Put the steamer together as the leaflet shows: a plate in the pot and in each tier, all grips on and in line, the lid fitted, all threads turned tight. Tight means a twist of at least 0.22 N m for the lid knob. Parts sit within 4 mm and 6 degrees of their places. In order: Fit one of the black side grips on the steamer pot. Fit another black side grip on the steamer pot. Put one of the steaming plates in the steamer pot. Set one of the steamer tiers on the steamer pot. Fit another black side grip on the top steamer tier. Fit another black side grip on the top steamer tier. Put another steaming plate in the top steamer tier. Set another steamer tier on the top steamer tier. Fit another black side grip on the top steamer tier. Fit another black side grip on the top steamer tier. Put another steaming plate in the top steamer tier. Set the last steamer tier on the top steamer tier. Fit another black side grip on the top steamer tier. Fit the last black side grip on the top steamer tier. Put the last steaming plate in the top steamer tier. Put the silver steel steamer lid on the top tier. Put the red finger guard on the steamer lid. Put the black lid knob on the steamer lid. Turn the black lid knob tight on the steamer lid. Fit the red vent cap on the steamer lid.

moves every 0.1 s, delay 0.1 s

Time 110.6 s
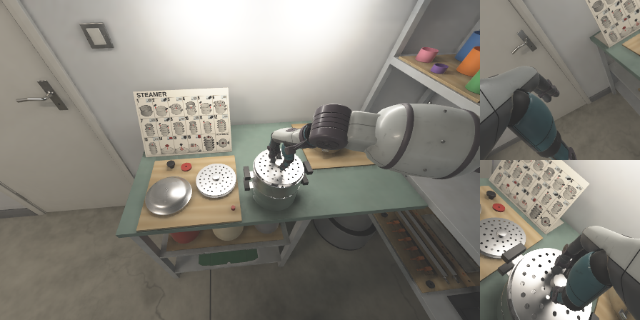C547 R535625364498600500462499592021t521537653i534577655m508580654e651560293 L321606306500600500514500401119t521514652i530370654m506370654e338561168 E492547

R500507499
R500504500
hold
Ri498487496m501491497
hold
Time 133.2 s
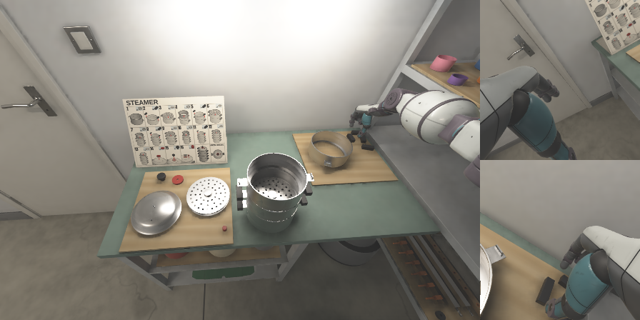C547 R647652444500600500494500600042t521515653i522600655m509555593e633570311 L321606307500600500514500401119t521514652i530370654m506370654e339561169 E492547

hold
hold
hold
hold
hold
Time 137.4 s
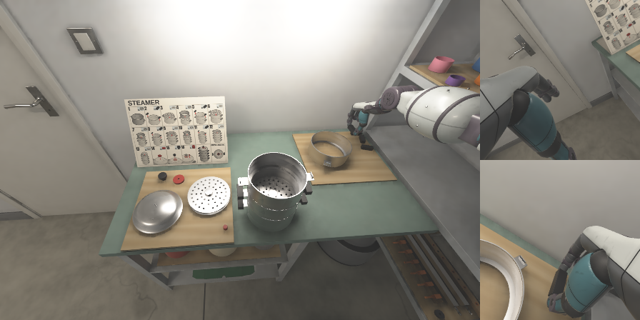C547 R633642435501600501495499600028t521523653i522589654m509555579e648561297 L321606307500600500514500401119t521514652i530370654m506370654e338561168 E492547

R455482468
R455481468
R454481468e512489485
R454482468e510489487
R454482468
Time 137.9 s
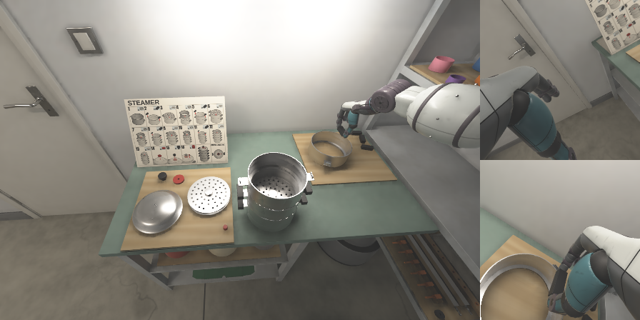C547 R610633419501600501494499600028t521523653i522589654m509555579e655555287 L321606306500600500514500401119t521514652i530370654m506370654e338561168 E492547

R455482468
R454482468
R454482468
R454482468499499500500
R454482468e499493503
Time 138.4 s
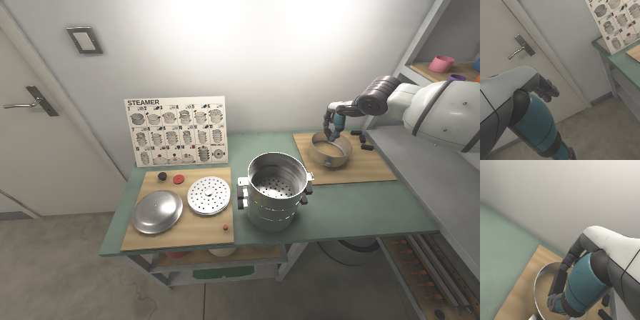C547 R585622400500600501494499600028t521523653i522589654m509555579e657554284 L321606306500600500514500401119t521514652i530370654m506370654e338561168 E492547

R454482468e498494505
R454482468
R455483468
R455482468499499500500
R455482468
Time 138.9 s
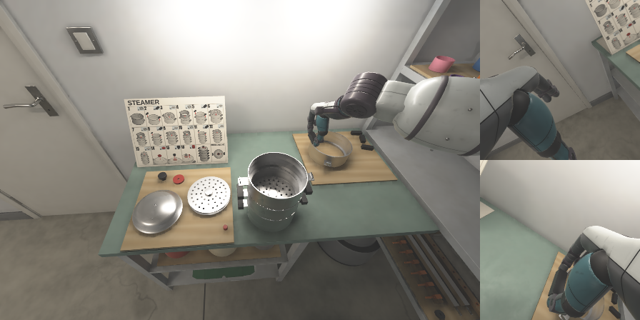C547 R562613384500600501493499600028t521523653i522589654m509555579e656552287 L321606306500600500514500401119t521514652i530370654m506370654e338561168 E492547

R454483468e488498519
R454482468e486497522
R455481469499499500500e483498524
R455483468e481501526
R454482468e478499529
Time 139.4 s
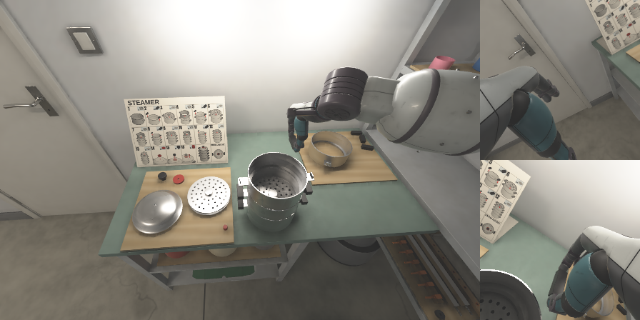C547 R541605369500600501492499600028t521523653i522589654m509555579e649552298 L321606306500600500514500401119t521514652i530370654m506370654e338561168 E492547

R454482468e473498533
R454482468e469498535
R454486468e465499536
R455491468e462501536
R459507471e463508532
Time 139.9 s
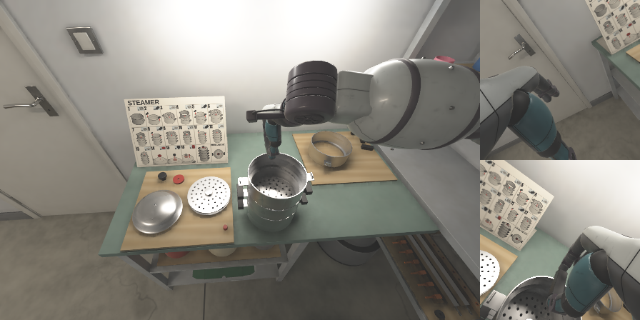C547 R517597353500600501492499600028t521523653i522589654m509555579e633552315 L321606307500600500514500401119t521514652i530370654m506370654e338561168 E492547

R466524476499499500500e467516524
R479531486e480518513
R492528494
R499516498
hold
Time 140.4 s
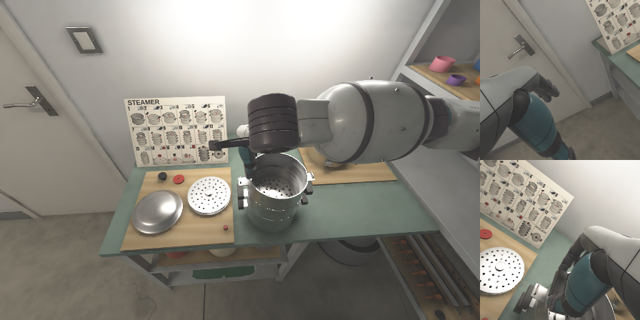C547 R506607344500600500491500600028t521523653i522589654m509555579e623559321 L321606306500600500514500401119t521514652i530370654m506370654e339561168 E492547

R500501500
hold
R498501500
R492502498500501500500
R486505495
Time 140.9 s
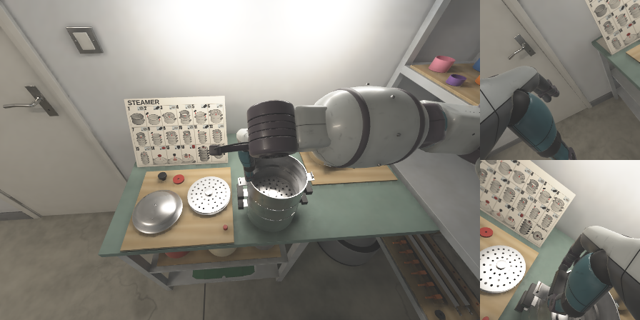C547 R505608344500600500492500600028t521523653i522589654m509555579e622559322 L321606306500600500514500401119t521514652i530370654m506370654e338561168 E492547

R485512495500501500500
R490517497
R496516499
R500511500e499503499
R501507500
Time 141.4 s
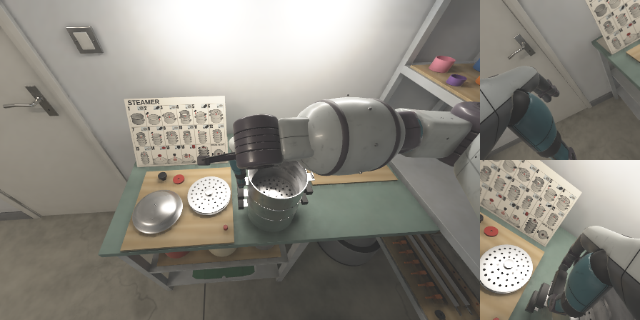C547 R500614343500600500493500600028t521523653i522589654m509555579e617564324 L321606306500600500514500401119t521514652i530370654m506370654e339561168 E492547

R500506500
hold
R499502500
hold
hold
